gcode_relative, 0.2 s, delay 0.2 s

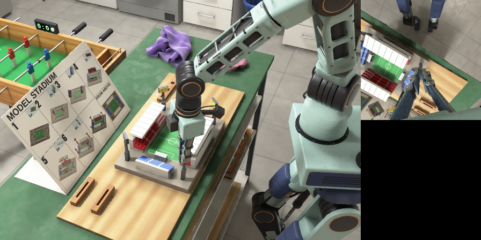R 421 106 153, 5 -8 -100, -42 90 -9, 9. Base. Camera 379 912 1016, 5 -74 -67, -100 -7 0

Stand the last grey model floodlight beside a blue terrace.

G91 G1 X2.0 Y-4.1 Z-1.0 A1.9 B0.9 C0.0 S0.0
